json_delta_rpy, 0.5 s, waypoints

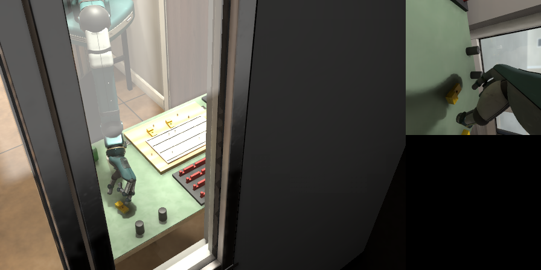R 427 -496 37, -15 -55 -82, 97 -26 0, 40, tips 15 9 125, 15 84 126, 6 44 74. Base. Camera 1104 -1374 1257, -29 69 -66, 92 39 1

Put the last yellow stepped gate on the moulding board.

{"arm": {"position": {"x": 12.9, "y": -1.4, "z": -32.6}, "rotation": {"roll": 3.9, "pitch": -1.2, "yaw": -2.5}, "thumb": {"thumb_x": 0.0, "thumb_y": 0.1, "thumb_z": 0.0}, "index": {"index_x": 0.0, "index_y": 0.2, "index_z": 0.0}, "middle": {"middle_x": 0.0, "middle_y": 0.0, "middle_z": 0.1}}}
